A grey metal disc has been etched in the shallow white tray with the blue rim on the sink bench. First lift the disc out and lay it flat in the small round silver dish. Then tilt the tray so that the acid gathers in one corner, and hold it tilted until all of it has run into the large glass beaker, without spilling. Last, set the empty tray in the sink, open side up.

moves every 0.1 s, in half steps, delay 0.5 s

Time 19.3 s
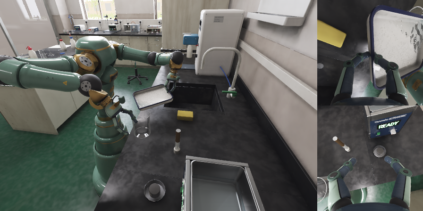C533 R480579341565572476466500406048t500471596i500529597e389537357 L515594427477593471408470474000t500505596i500496596e494570493

L498488494509504495500
L496486495510504497500
L496486495507504496500
L496486495505502496500
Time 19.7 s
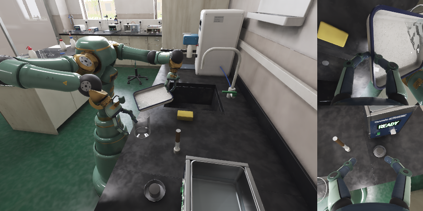C533 R480579341565572476466500406048t500471596i500529597e389537357 L516592425480595477406475476000t500505596i500496596e494567489

L497486497505502496500
L497486497505504496500
L497488497505504496500
L497488497503502495500
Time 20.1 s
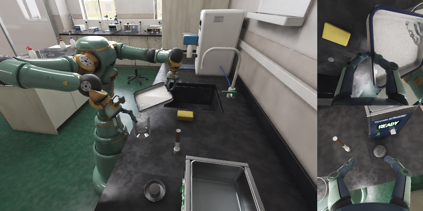C533 R480579341565572476466500406048t500471596i500529597e389537357 L516590423483597484405480477000t500505596i500496596e494564485

hold
hold
L497498503501500502500
hold
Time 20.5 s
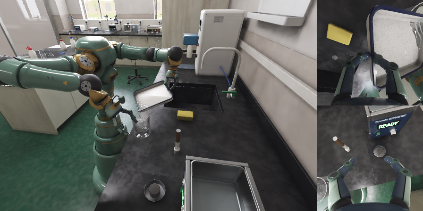C533 R480579341565572476466500406048t500471596i500529597e389537357 L515588422487599489404485479000t500505596i500496596e493561482

hold
Lt500472473i500534466
hold
hold
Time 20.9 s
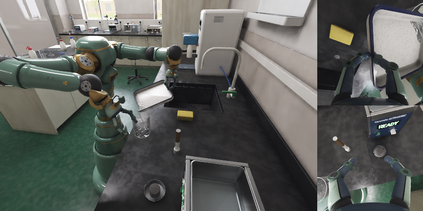C533 R480579341565572476466500406048t500471596i500529597e389537357 L515587421489599490403487479000t500505596i500496596e493560481

hold
L495498504
hold
hold
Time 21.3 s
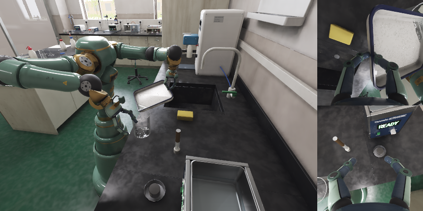C533 R480579341565572476466500406048t500471596i500529597e389537357 L515587421489599491403487479000t500505596i500496596e493559480

hold
L498490499503502497500
L496484495506504492500
L494480493507506489500
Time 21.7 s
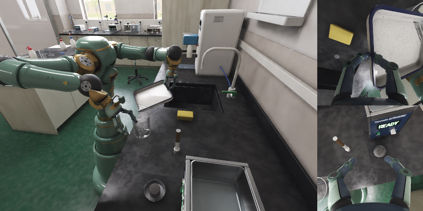C533 R480579341565572476466500406048t500471596i500529597e389537357 L515587421489599491403487479000t500505596i500496596e493560481

L493478492509506487500
L493478490510506484500e491464478
L491478490510506484500e490460482
L489476491509506483500e489464483
